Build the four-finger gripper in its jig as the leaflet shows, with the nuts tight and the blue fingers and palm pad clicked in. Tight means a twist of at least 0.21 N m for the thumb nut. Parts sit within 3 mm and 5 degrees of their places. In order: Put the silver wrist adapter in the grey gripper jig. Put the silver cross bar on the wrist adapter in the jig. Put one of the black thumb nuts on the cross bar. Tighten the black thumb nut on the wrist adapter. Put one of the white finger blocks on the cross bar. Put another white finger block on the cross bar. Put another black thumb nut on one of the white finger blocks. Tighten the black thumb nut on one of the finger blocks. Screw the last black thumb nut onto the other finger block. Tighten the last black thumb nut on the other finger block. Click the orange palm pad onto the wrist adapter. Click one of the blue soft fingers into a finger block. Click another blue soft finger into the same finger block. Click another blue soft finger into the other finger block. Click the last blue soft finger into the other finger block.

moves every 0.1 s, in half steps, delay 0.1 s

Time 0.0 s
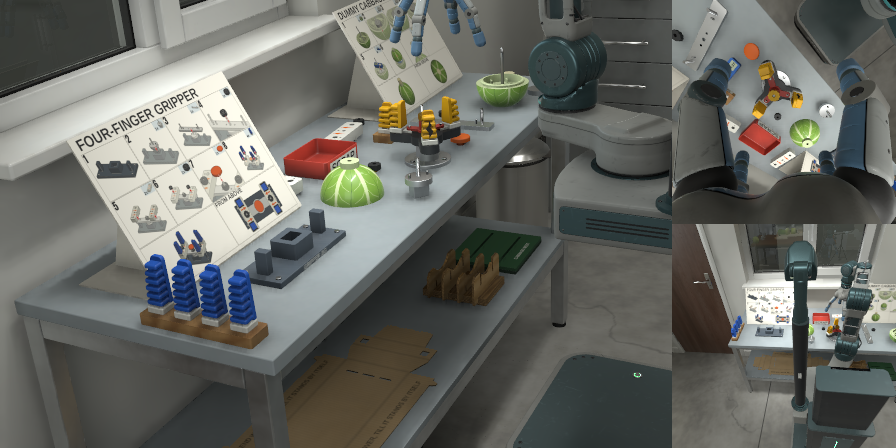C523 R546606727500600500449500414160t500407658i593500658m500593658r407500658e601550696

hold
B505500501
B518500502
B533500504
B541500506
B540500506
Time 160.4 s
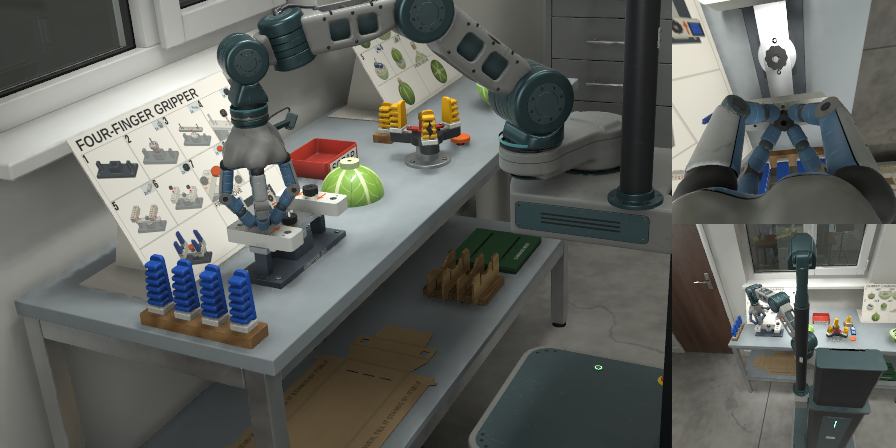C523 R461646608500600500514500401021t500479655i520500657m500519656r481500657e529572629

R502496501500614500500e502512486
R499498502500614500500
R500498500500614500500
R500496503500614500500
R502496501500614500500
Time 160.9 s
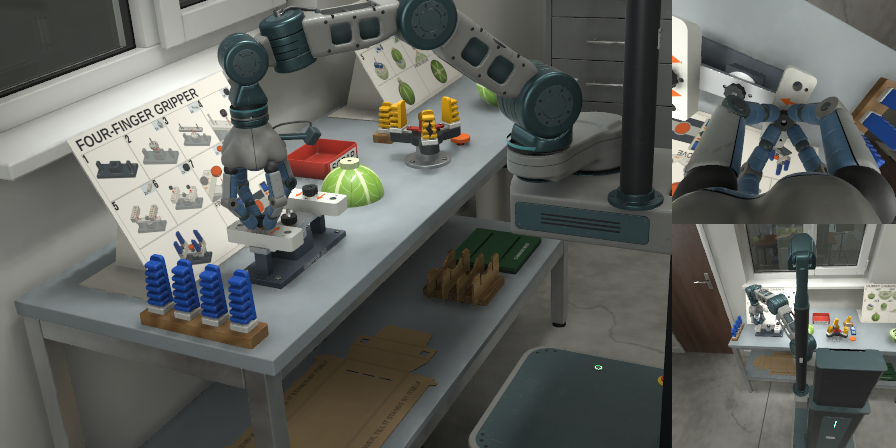C523 R460646608500600500421500439021t500479655i520500657m500519656r481500657e530574627

R502498501500614500500t500524486m500459469r539500470
R502498501498614499500
R502498501498614499500e501512496
R502496501500614500500
R502496501500614500500
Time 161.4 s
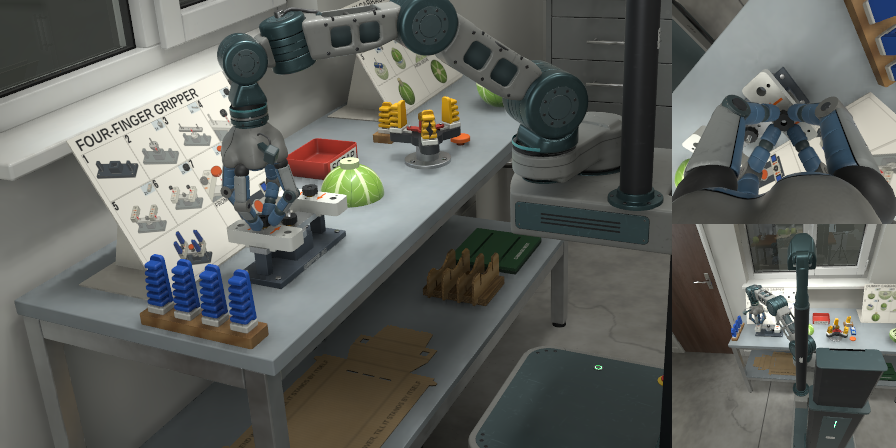C523 R461646608500600500413500549021t500479655i520500657m500519656r481500657e530576626

R502498501500614500500
R503498500500614500500
R503498500500614500500e502510494
R500496500499614502500
R500496500499614502500
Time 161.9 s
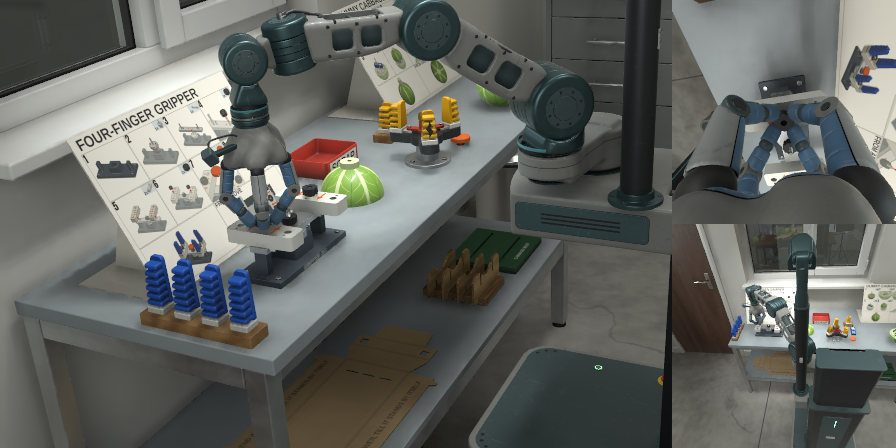C523 R461646608500600500500500600021t500479655i520500657m500519656r481500657e531577624

R500496500500614500500
R501498498500608500500t500518490i467500478m501467478r531500479
R501498498500568500500t500506497i488500494m500488494r511500494
Rt500499500i501500500m500501500r499500500
R502498501499504502500t500497500i503500500m500503500r497500500
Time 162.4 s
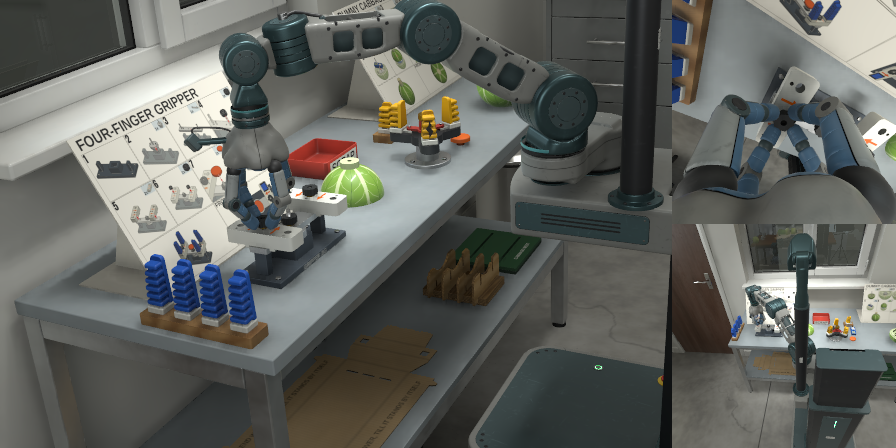C523 R461646608500600500573500568022t500479655i520500657m500519656r481500657e531579623

hold
R502498501
R499500502501492498500
R499500502501454498500e494506498
R500500500500412500500
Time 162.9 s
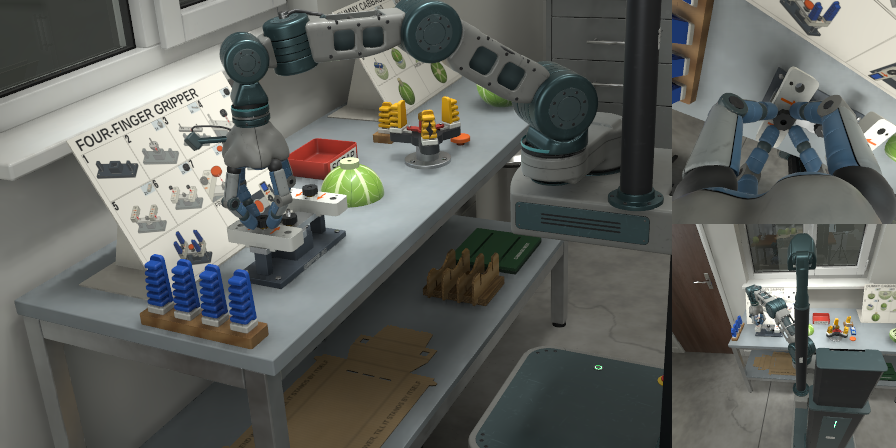C523 R461646608500600500570500572027t500476655i523500657m500522656r478500657e532578624

R500500500500392500500t500502500
R500500500500388500500e499498502
R498500499500388500500t500502500
R500498500500388500500t500502500
R499498502500388500500t500501500
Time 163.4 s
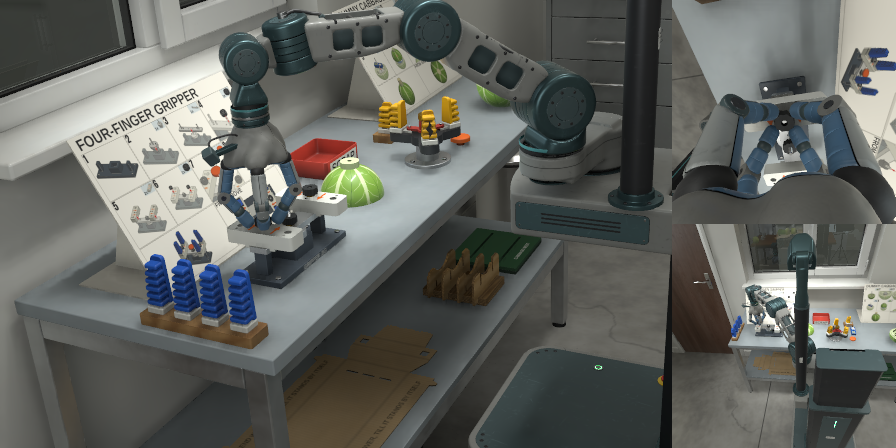C523 R461646608500600500478500598026t500478655i524500657m500523657r477500657e531578624

R500500500500388500500
R500500500500388500500e500498503
R500500500500388500500
R502500501500390500500
R500500503500390500500t500501499
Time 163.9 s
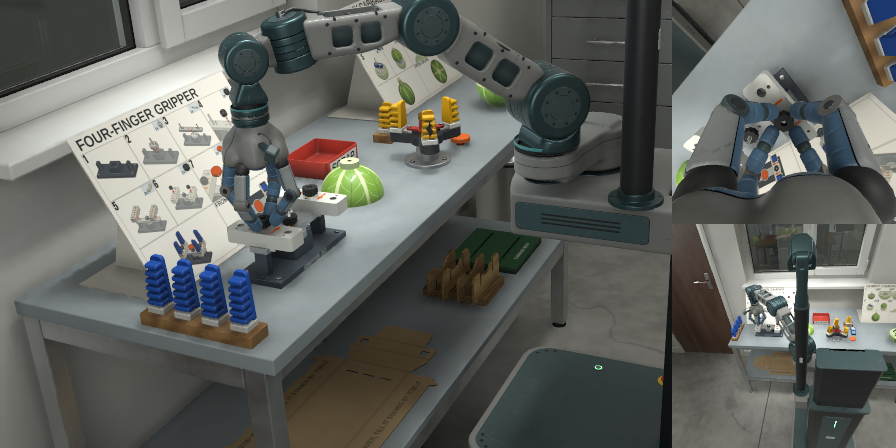C523 R461646607500600500405500530026t500478656i524500657m500523657r477500657e531576625

R500500500500388500500
R500500500502388501500
R500498500502388501500
R500498500501388498500
R500500500501388498500e496500502
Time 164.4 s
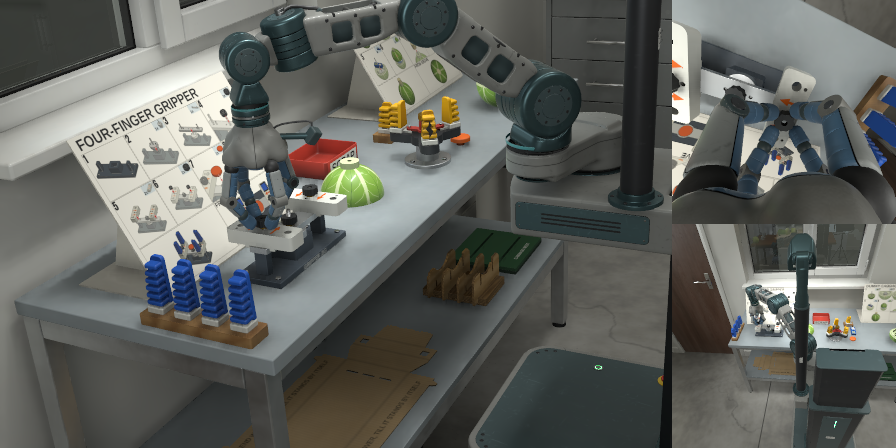C523 R461646608500600500425500433026t500478655i524500657m500523657r477500657e530573627

R500500500500388500500
R501500498500388500500
R499500502500390500500t500501500
R500500500500390500500
R501498498502388501500e502494504
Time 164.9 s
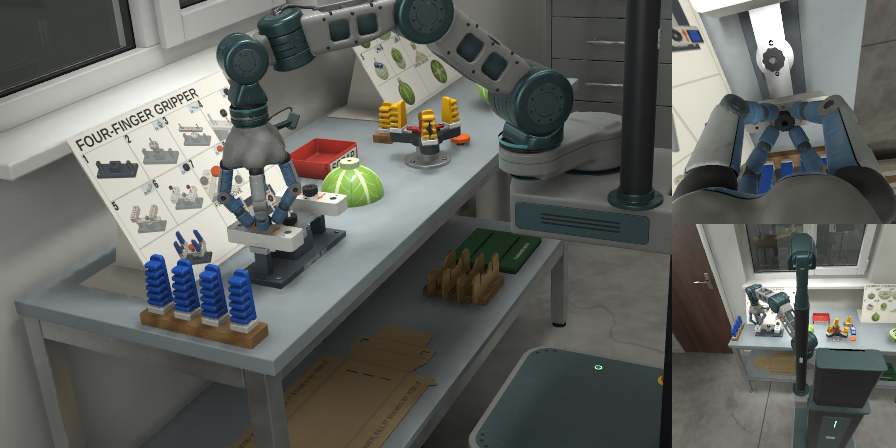C523 R461646608500600500519500402026t500478655i524500657m500523657r477500657e529572629

R500500500500388500500
R500500500500388500500
R502500501500388500500
R503498500500396500500t500495502i496500500m500502501r504500500e500496503
R500498500500434500500r499500500
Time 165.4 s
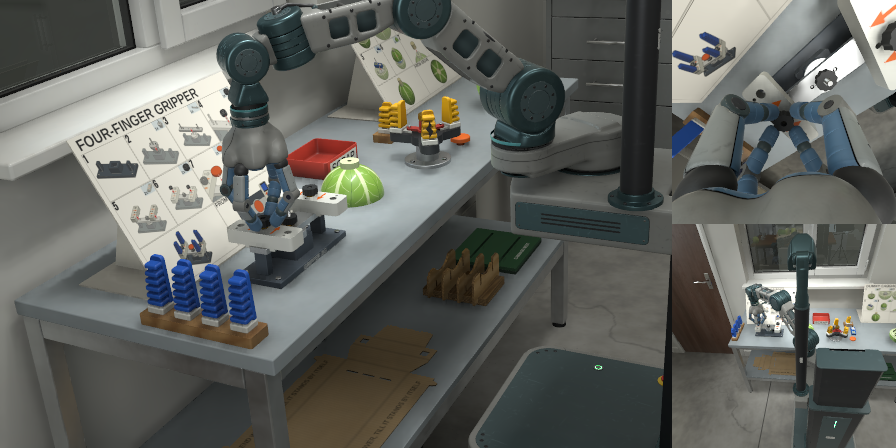C523 R461646608500600500594500466026t500478655i524500657m500523657r477500657e528571632

R500500500i496500500
Rt500504499i492500496m500492497r509500496
Rt500517493i476500486m500475487r527500486
Rt500526485i463500473m500462474r539500473
Rt500523485i460500470m500462472r541500470
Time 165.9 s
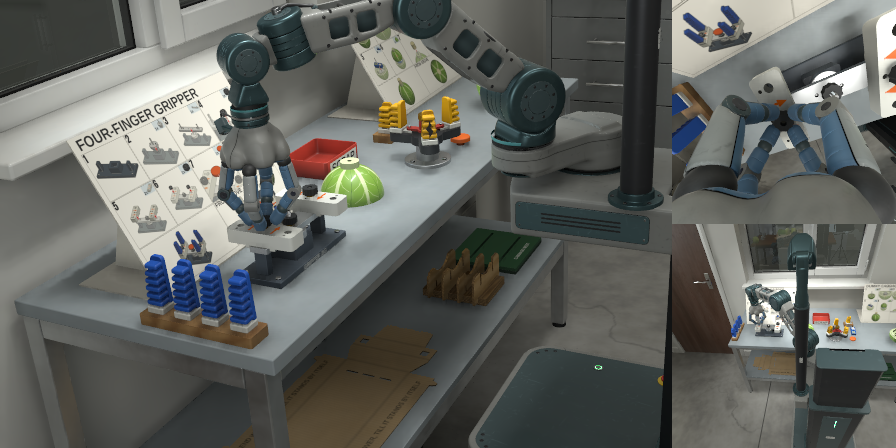C523 R461646608500600500599500485021t500479655i520500657m500520656r480500657e528570631

Rt500522486
Rt500521487
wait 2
R500496500499546502500
R502498501499592502500
R503498500500610500500
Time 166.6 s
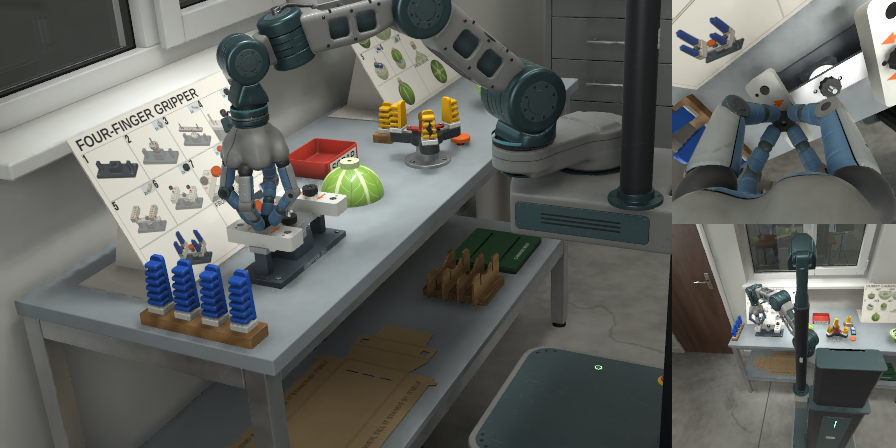C523 R461646608500600500593500463020t500480654i519500656m500519655r480500656e528570632

R502498501500612500500
R500498500500612500500
R500496500500612500500e505510486
R500498500500612500500
R501498498500612500500
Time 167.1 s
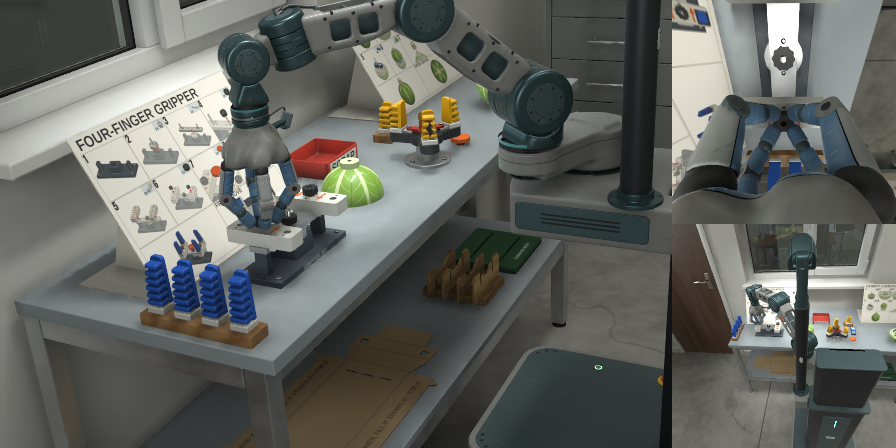C523 R461646608500600500515500401020t500480654i519500656m500519655r480500656e529571629

R500498500500612500500
R500498500500612500500
R502496501500612500500
R502498501498612499500e501512490
R500498500498612499500
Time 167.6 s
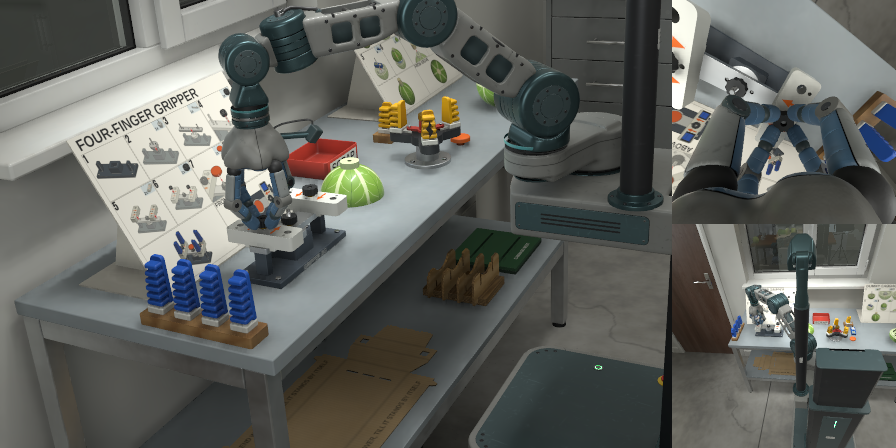C523 R461646608500600500430500429020t500480654i519500656m500519655r480500656e530573627

R500498500500612500500
R499498502500612500500
R500498500500612500500
R502496501500612500500t500521488i461501470r540501469
R502496501500612500500e501512493
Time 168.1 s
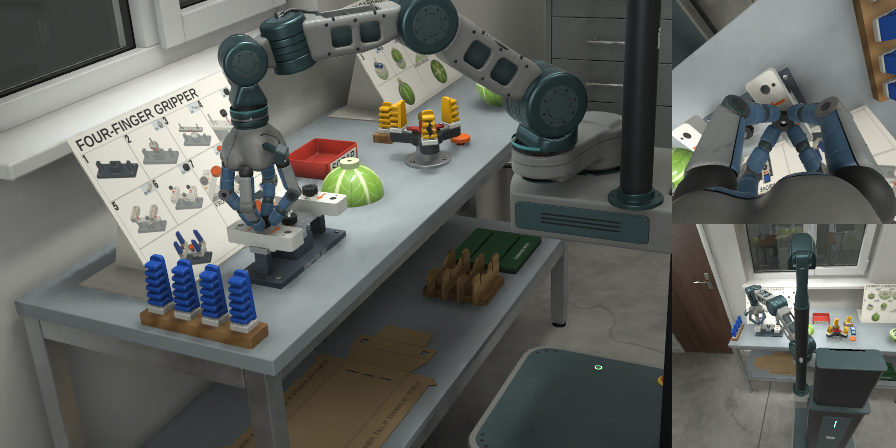C523 R461646608500600500406500535020t500480654i519500656m500519655r480500656e530575625

R502498501500612500500
R500498500499612502500
R499496502499612502500
R500496503500612500500t500520488i461501470r540501469
R502498501498612499500i461501470r540501469
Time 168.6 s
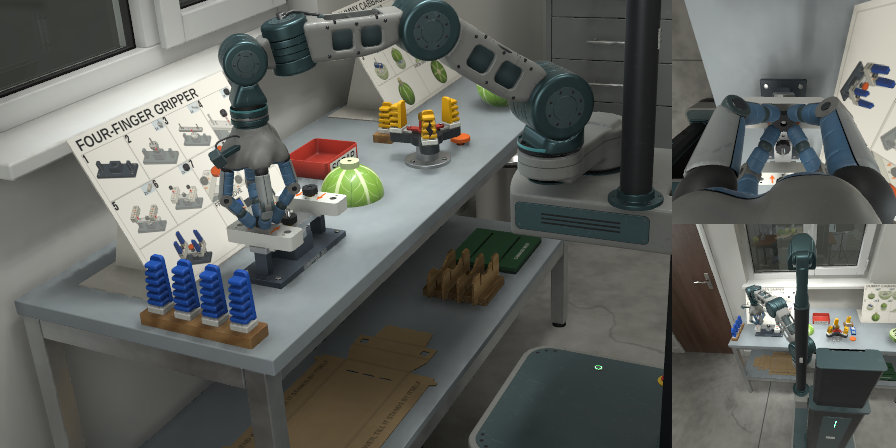C523 R461646608500600500483500598020t500480654i519500656m500519655r480500656e531577624

R502498501499612502500i461501470r540501469e504510495
R502498501499612502500i461501470r540501469
R503498500500604500500t500516492i469501479m500471481r532501479
R499496502500566500500t500505498i488500495m500489495r512500495
R500498500500524500500t500499500i501500500m500501500r499500500
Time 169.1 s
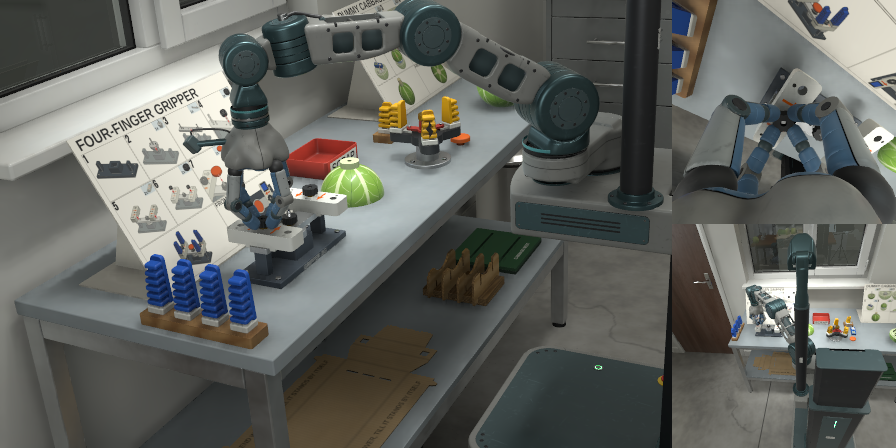C523 R461646608500600500572500570021t500480655i520500656m500519656r480500656e531579623

Rt500498500i502500500m500502500r498500500
hold
hold
R500498500500492500500
R500498500500454500500t500501499i499500499
R500500500500412500500
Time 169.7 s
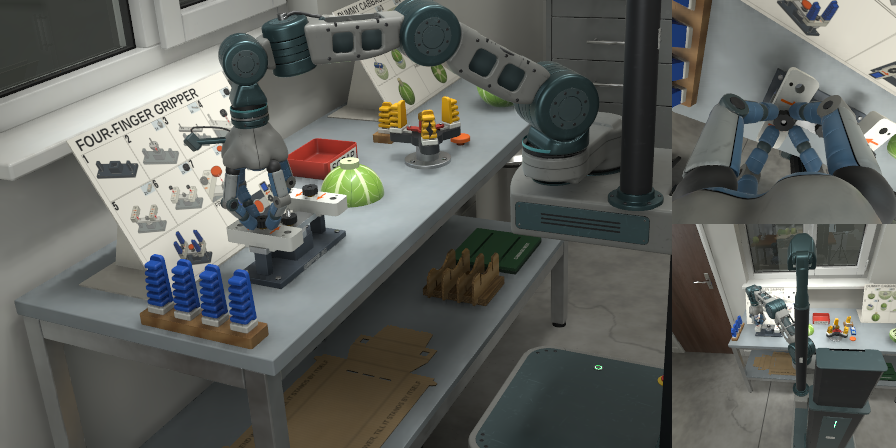C523 R461646608500600500573500568026t500477655i523500657m500522656r477500657e531579623

R500500500500392500500m500499499e502496501
R501500498500390500500i499500499
R503500500500388500500i498500499m500499499
R502500501500388500500m500498499
R500500500500388500500e499500502
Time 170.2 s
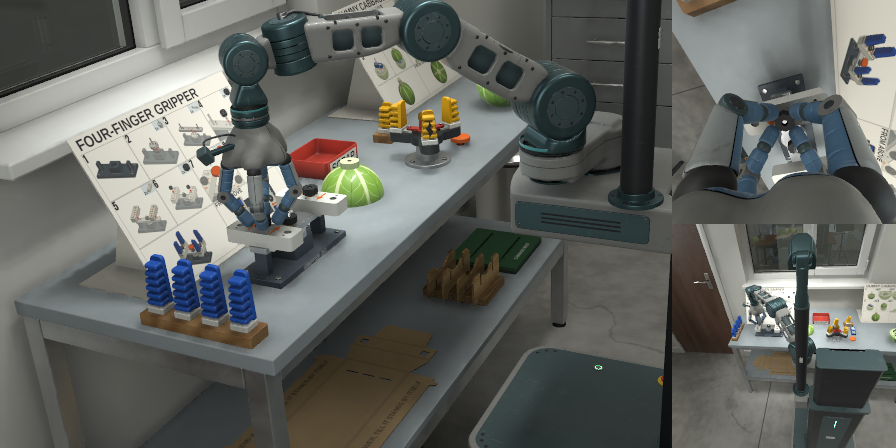C523 R461646608500600500490500599026t500478654i523500656m500523656r477500657e531577624

R500498500500388500500m500499500
R500498500500388500500
R500498500500390500500i498500500
R502500501500390500500m500498500
R502500501500388500500
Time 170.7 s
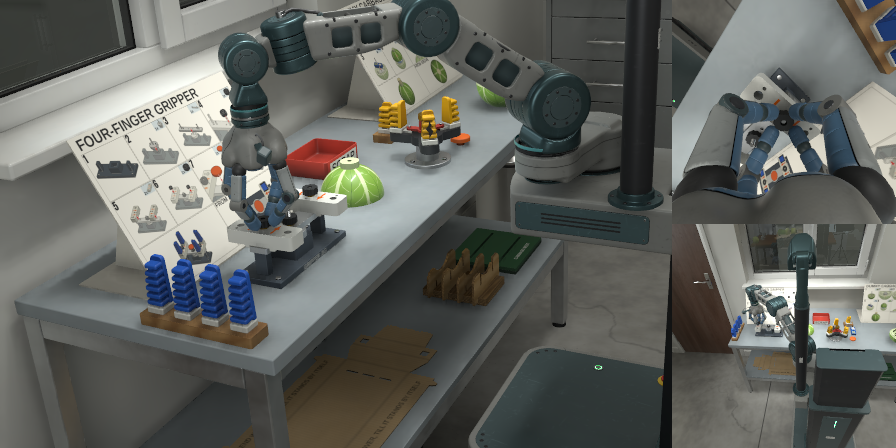C523 R461646608500600500409500542025t500478654i522500656m500522656r477500657e531576625

R500500500500388500500
R500500500500388500500
R500500500502388501500i498500499m500498499e500496500
R500500503502388501500
R502500501501390498500
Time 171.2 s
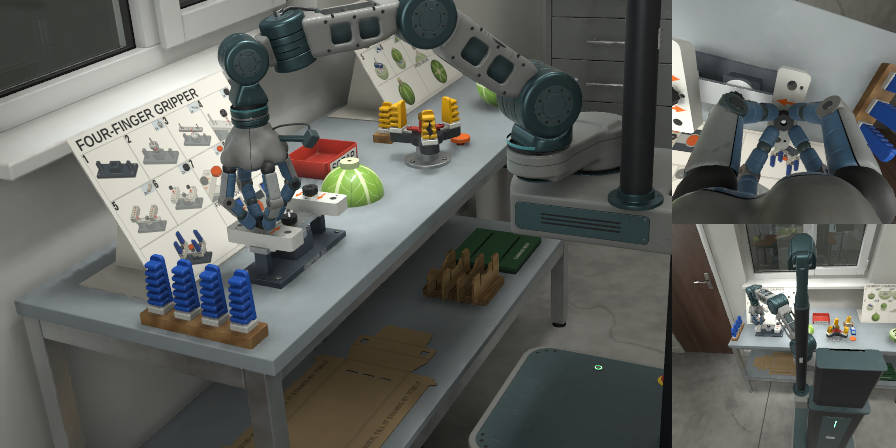C523 R461646608500600500412500452025t500477654i522500657m500522656r477500657e530574627

R499498502501390498500
R500500500500388500500
R502500501500388500500t500501500e502494504
R499498502500388500500
R500500500500388500500m500497498
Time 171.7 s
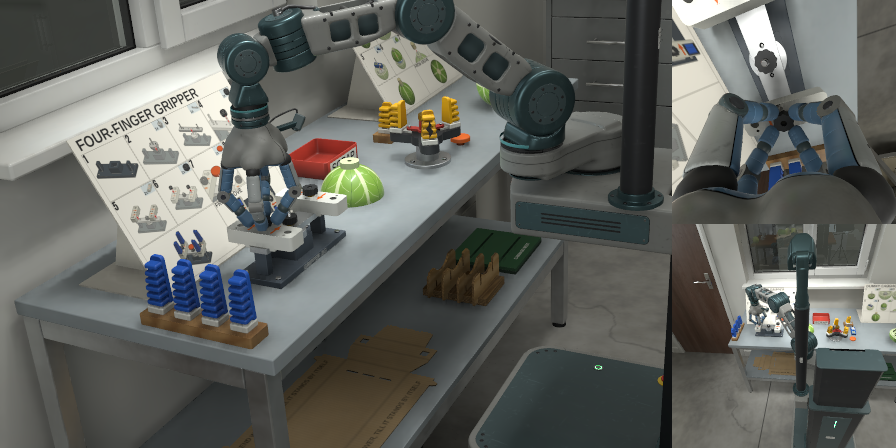C523 R461646608500600500497500400025t500477654i521500656m500522656r477500657e529572629

R500500500499388502500r501500499
R500500500499390502500m500498499r502500499
R500498500502390501500
R500498500502396501500t500495502i500500501m500503501r499500500e500498503
R500500500500434500500t500505498i485500493m500487494r515500493
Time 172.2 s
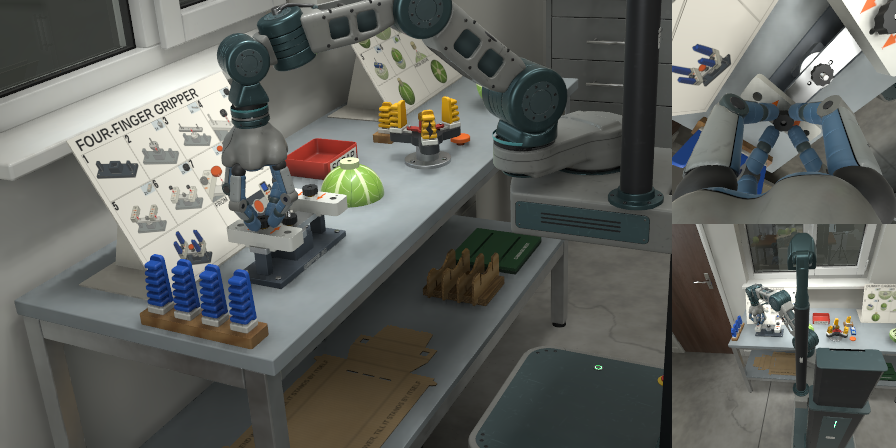C523 R461646608500600500589500455025t500478655i522500656m500521655r477500656e528570631

R500500500500476500500t500517491i469500481m500472483r530500482
R499500502500496500500t500525486i461500471m500463474r538500473
R500498500t500518490i468500478m500471481r531500479
Rt500514493i473500483m500476486r526500484
hold
hold
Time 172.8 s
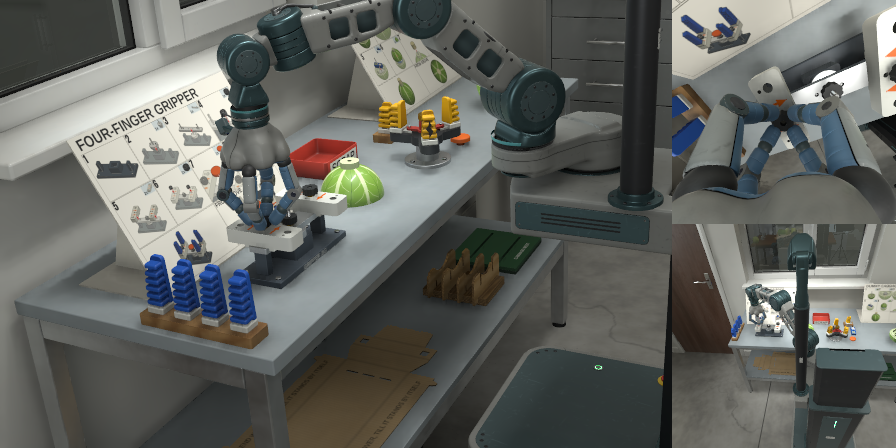C523 R461646608500600500599500483022t500478654i520500656m500519655r480500655e528570632

R500498500500546500500
R501498498500592500500
R501498498500610500500t500515492i471500481m500474483r528500482
R500498500500612500500t500518491i467500478m500470481r532500479
R500498500500612500500t500521489i464500474m500467477r535500475e508508485
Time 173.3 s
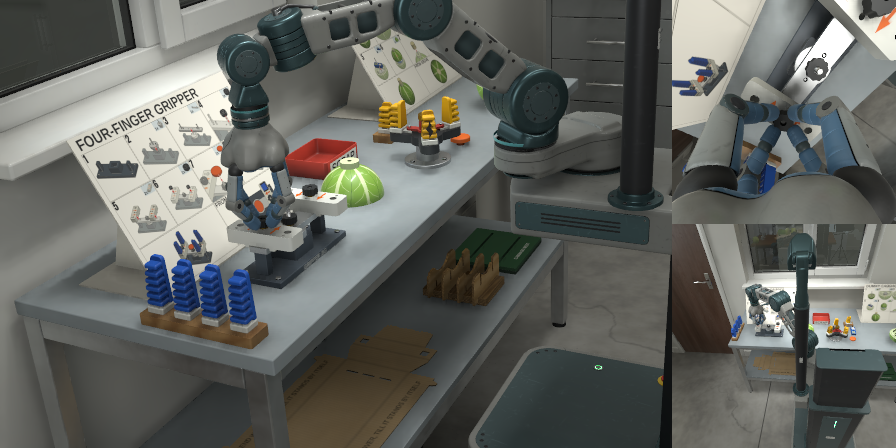C523 R461646608500600500569500428022t500478654i520500656m500519655r480500655e529571631

R500498500500612500500t500522488i462500472m500465475r537500473
R501498498500612500500
R500498500500612500500
R499498502500612500500
R499498502500612500500
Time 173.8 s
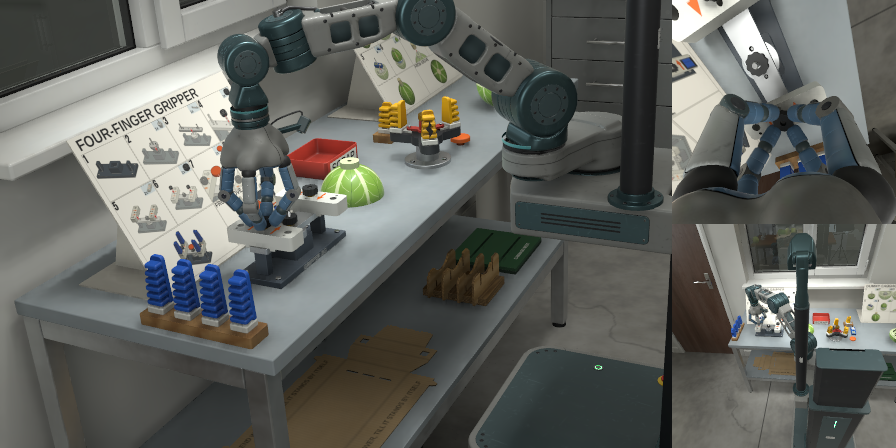C523 R461646607500600500473500404021t500479654i519500656m500519654r481500655e530572628

R499498502500612500500e504512490
R500498500500612500500
R502498501500612500500
R500498503500612500500
R502498501500610500500
